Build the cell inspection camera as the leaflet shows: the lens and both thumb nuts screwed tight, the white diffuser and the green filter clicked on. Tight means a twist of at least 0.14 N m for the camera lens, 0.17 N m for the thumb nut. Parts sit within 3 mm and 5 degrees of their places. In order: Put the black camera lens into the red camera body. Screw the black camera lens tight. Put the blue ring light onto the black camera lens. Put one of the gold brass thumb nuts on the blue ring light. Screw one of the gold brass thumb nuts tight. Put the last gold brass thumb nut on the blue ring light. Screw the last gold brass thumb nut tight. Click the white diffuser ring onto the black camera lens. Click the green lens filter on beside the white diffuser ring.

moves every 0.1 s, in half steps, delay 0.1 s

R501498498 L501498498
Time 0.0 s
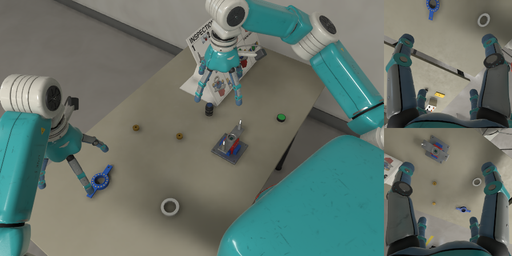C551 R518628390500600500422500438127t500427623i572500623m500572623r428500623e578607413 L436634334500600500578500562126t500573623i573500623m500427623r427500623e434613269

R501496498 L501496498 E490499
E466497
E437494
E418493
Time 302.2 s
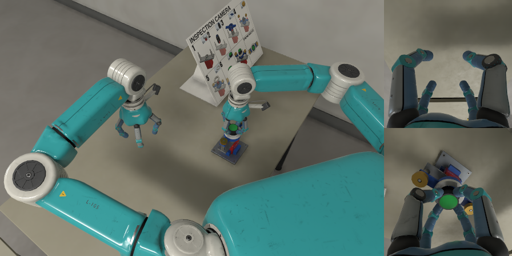C551 R535688403500600500425500434028t500481623i520500622m500521623r480500623e607640405 L463665380500600500599500514067t500540623i540500623m500459624r460500623e425625319

R500496497500516500500i482501491m501480490r519501491
R500496497500512500500i482501491m501480490r519501491
R500498497500494500500i482501491m501480490r519501491
Ri482501491m501480490r519501491
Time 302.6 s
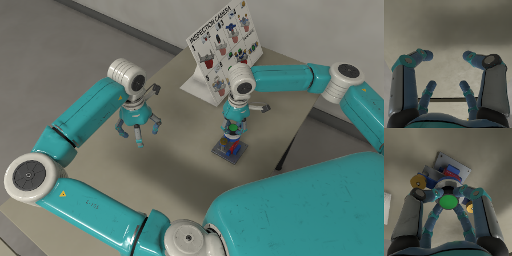C551 R535688403500600500420500440028t500481623i520500622m500521623r480500623e607640405 L463665380500600500599500514067t500540623i540500623m500459624r460500623e425625319

Ri482501491m501480490r519501491
Ri482501491m501480490r519501491
Ri482501491m501480490r519501491
R501496499i482501491m501480490r519501491
Ri482501491m501480490r519501491
Ri482501491m501480490r519501491
R500494497i482501491m501480490r519501491
Ri482501491m501480490r519501491
Ri482501491m501480490r519501491
Ri482501491m501480490r519501491
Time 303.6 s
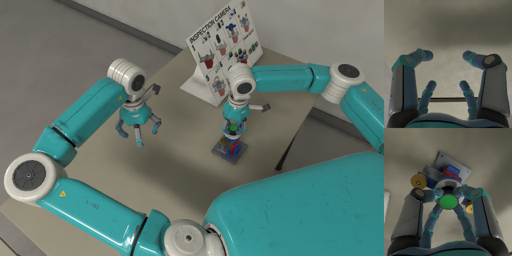C551 R535688403500600500422500437028t500481623i520500622m500521623r480500623e607640405 L463664380500600500599500514067t500540623i540500623m500459624r460500623e425625319

Ri482501491m501480490r519501491
Ri482501491m501480490r519501491
R501494499i482501491m501480490r519501491
Ri482501491m501480490r519501491
Ri482501491m501480490r519501491
Ri482501491m501480490r519501491
Ri482501491m501480490r519501491
Ri482501491m501480490r519501491
Ri482501491m501480490r519501491
R501496499i482501491m501480490r519501491
R501496499500502500500i482501491m501480490r519501491
R499496499500504500500i482501491m501480490r519501491
R499496499500506500500i482501491m501480490r519501491
R501496499500506500500i482501491m501480490r519501491
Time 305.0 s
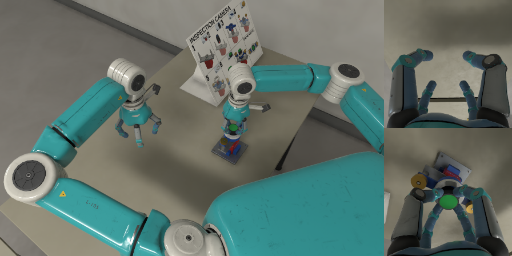C551 R535688403500600500421500439028t500481623i520500622m500521623r480500623e607640405 L463664380500600500599500514067t500540623i540500623m500459624r460500623e425625319

R501496499500506500500i482501491m501480490r519501491
R500496497500506500500i482501491m501480490r519501491
R500496497500506500500i482501491m501480490r519501491
R500496497500506500500i482501491m501480490r519501491
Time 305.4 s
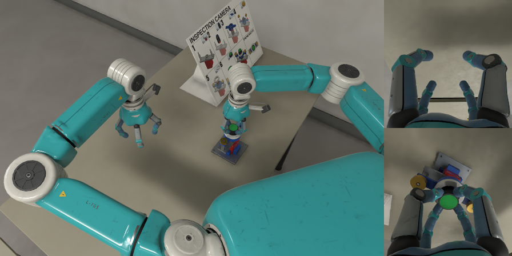C551 R535688403500600500418500442028t500481623i520500622m500521623r480500623e607640405 L463665380500600500599500514067t500540623i540500623m500459624r460500623e425625319

R500496497500506500500i482501491m501480490r519501491
R500496497500506500500i482501491m501480490r519501491
R500496497500506500500i482501491m501480490r519501491
R500496497500506500500i482501491m501480490r519501491
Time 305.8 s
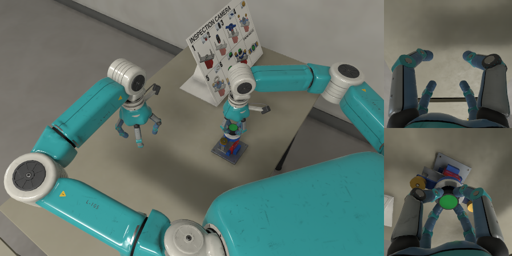C551 R535688403500600500416500446028t500481623i520500622m500521623r480500623e607640405 L463665380500600500599500514067t500540623i540500623m500459624r460500623e425625319

R500496497500506500500i482501491m501480490r519501491
R500496497500506500500i482501491m501480490r519501491
R500496497500506500500i482501491m501480490r519501491
R500496497500506500500i482501491m501480490r519501491
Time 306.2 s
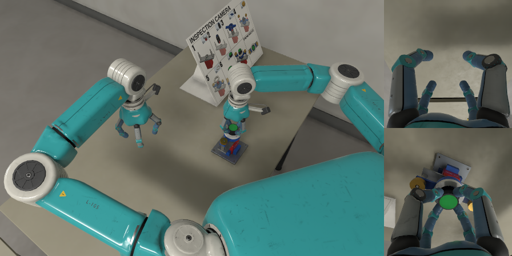C551 R535688403500600500414501449028t500481623i520500622m500521623r480500623e607640405 L463665380500600500599500514067t500540623i540500623m500459624r460500623e425625319

R501496499500506500500i482501491m501480490r519501491
R501496499500506500500i482501491m501480490r519501491
R501496499500506500500i482501491m501480490r519501491
R500496497500506500500i482501491m501480490r519501491
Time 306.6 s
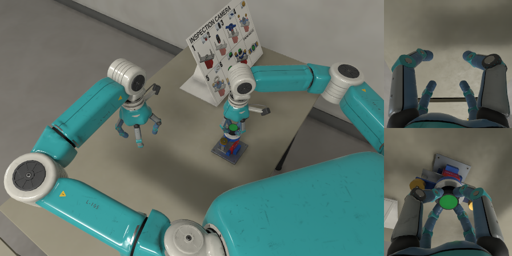C551 R535688403500600500412501453028t500481623i520500622m500521623r480500623e607640405 L463665380500600500599500514067t500540623i540500623m500459624r460500623e425625319

R499496499500506500500i482501491m501480490r519501491
R499496499500506500500i482501491m501480490r519501491
R500496497500506500500i482501491m501480490r519501491
R501496499500506500500i482501491m501480490r519501491
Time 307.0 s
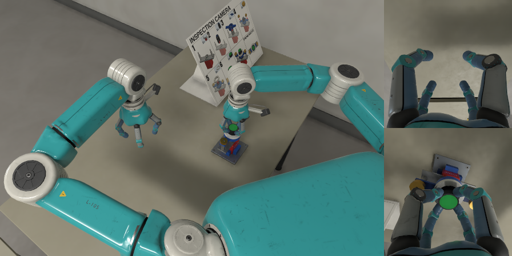C551 R535688403501600500410501457028t500481623i520500622m500521623r480500623e607640405 L463664380500600500599500514067t500540623i540500623m500459624r460500623e425625319

R501496499500506500500i482501491m501480490r519501491
R500496497500506500500i482501491m501480490r519501491
R499496499500506500500i482501491m501480490r519501491
R499496499500506500500i482501491m501480490r519501491
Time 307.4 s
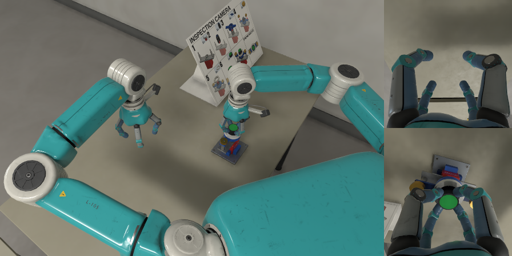C551 R535688403501600500408501461028t500481623i520500622m500521623r480500623e607640405 L463665380500600500599500514067t500540623i540500623m500459624r460500623e425625319

R500496497500506500500i482501491m501480490r519501491
R500496497500506500500i482501491m501480490r519501491
R499496499500506500500i482501492m501480491r519501491
R500496497500506500500i482501491m502480490r519501491
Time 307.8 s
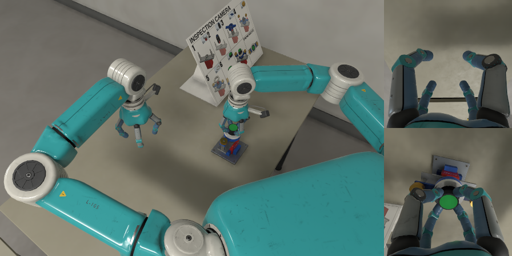C551 R535688403501600500407501464028t500481623i520500622m500521623r480500623e606640405 L463665380500600500599500514067t500540623i540500623m500459624r460500623e425625319

R500496497500506500500i482501491m502480490r519501491
R500496497500506500500i482501491m502480490r519501491
R501496499500506500500i482501491m502480490r518501491
R501496499500506500500i482501491m502480490r519501491
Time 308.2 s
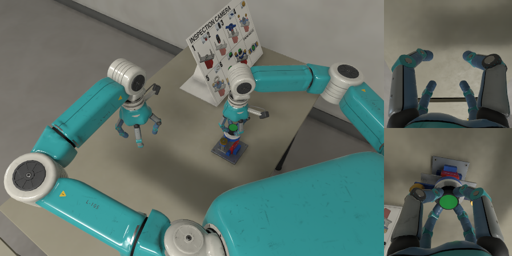C551 R535688403501600500405501468028t500481623i521500623m500521623r480500623e606640405 L463665380500600500599500514067t500540623i540500623m500459624r460500623e425625319

R501496499500506500500i482501491m502480490r519501491
R500496497500506500500i482501491m502480490r519501491
R500496497500506500500i482501491m502480490r518501491
R500496497500506500500i482501491m502480491r518501491
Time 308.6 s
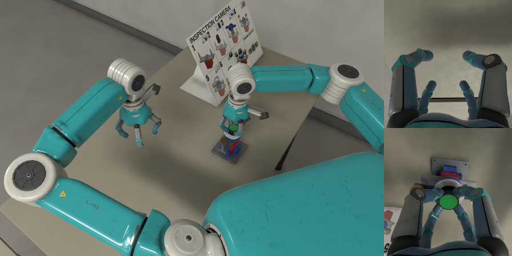C551 R535688403501600500404501472028t500481623i521500623m500521623r480500623e606640405 L463665380500600500599500514067t500540623i540500623m500459624r460500623e425625319

R500496497500506500500i482501491m502480491r519501491
R500494497500506500500i482501491m502480490r519501491
Ri482501491m502480490r519501491
Ri482501491m502480490r519501491
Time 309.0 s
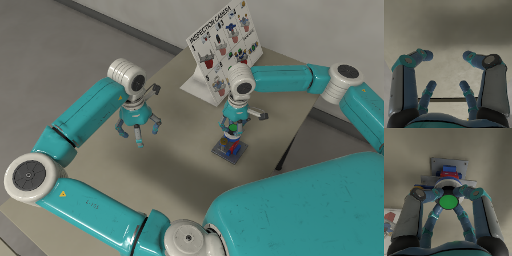C551 R535688403501600500403501476028t500481623i521500623m500521623r480500623e606640405 L463665380500600500599500514067t500540623i540500623m500459624r460500623e425625319

Ri482501491m502480490r518501491
Ri482501491m502480490r518501491
Ri482501491m502480490r518501491
Ri482501491m502480490r518501491
Ri482501491m502480490r518501491
Ri481501491m502480490r518501491
Ri481501491m502480490r518501491
Ri482501491m502480490r518501491
Ri482501491m502480490r518501491
Ri482501491m502480490r518501491
Ri481501491m502480490r518501491
Ri481501491m502480490r518501491
Ri481501491m502480490r518501491
Ri481501491m502480490r518501491
Ri481501491m502480490r518501491
Ri481501491m502480490r518501491
Ri481501491m502480490r518501491
Ri481501491m502480490r518501491
Ri481501491m502480490r518501491
Ri481501491m502480490r518501491
Ri481501491m502480490r518501491
Ri481501491m502480490r518501491
Ri481501491m502480490r518501491
R501496499i481501491m502480490r518501491
Ri481501491m502480490r518501491
R500498497500502500500i481501491m502480490r518501491
R500498497500506500500i481501491m502480490r518501491
R499498499500510500500i481501491m502480491r518501492
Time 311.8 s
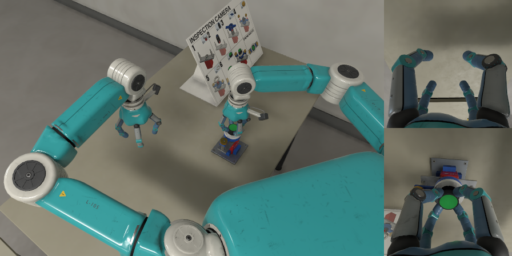C551 R535688403501600500403501477027t500481623i520500623m500521623r480500623e606640405 L463664380500600500599500514067t500540623i540500623m500459624r460500623e425625319

R500498500500512500500i481501491m502480491r518501492
R500498497501512501500i481501491m502480491r518501492
R500498497501510501500i481501491m502480490r518501491
R500498497499510501500i481501491m502480490r519501491
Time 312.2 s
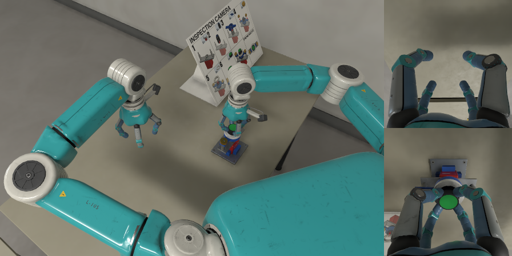C551 R535688403500600501401501485028t500481623i520500623m500521623r479500623e607641405 L463665380500600500599500514067t500540623i540500623m500459624r460500623e425625319

R500498500500508500500i482501491m502480490r519501491
R500498500500506500500i482501491m502480490r519501491
Ri481501491m502480490r518501491
R500498497500504500500i481501491m502480490r518501491
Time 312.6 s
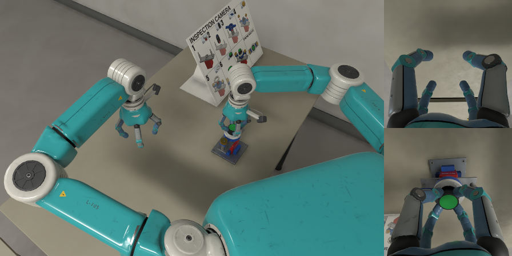C551 R535688403500600500401500490027t500481623i520500623m500521623r480500623e607641405 L463665380500600500599500514067t500540623i540500623m500459624r460500623e425625319

R500498497500504500500i481501491m502480490r518501491
R499498499500506500500i481501491m502480490r518501491
R499498499500508500500i481501491m502480490r518501491
R499498499500510500500i481501491m502481491
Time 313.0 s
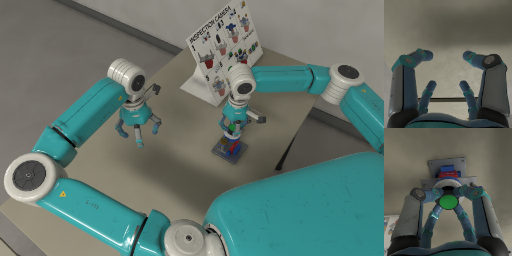C551 R535688403500600500400500493027t500481623i520500623m500521623r480500623e607641405 L463664380500600500599500514067t500540623i540500623m500459624r460500623e425625319

R500498500500510500500i481501491m502481491
R500498500500510500500i481501491m502481491
R500498500500512500500i481501491m502480491
R501498499500512500500i481501491m502480491
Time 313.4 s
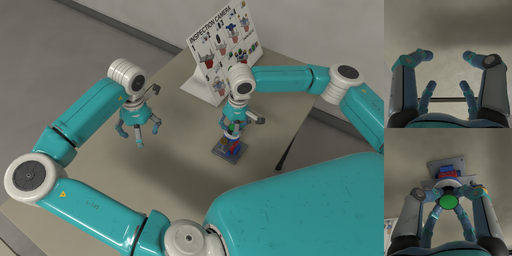C551 R535688403501600500400500500028t500481623i520500623m500521623r480500623e607641405 L463664380500600500599500514067t500540623i540500623m500459624r460500623e425625319

R500500497500508500500i481501491m502480491
R499500499500506500500m502480490
Rm502480490
R500498500500504500500m502480491
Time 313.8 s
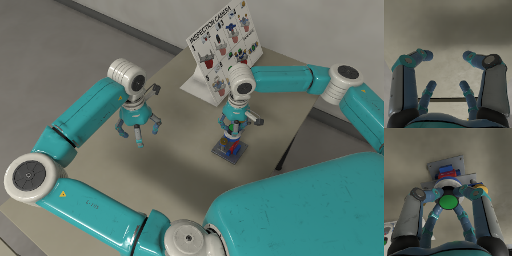C551 R535688403500600500400500506027t500481623i520500623m500521623r480500623e607641405 L463664380500600500599500514067t500540623i540500623m500459624r460500623e425625319

R500498500500504500500m502481491
R500498497500504500500m502481491
R500498497500506500500m502480491
R500498500500510500500m502480490
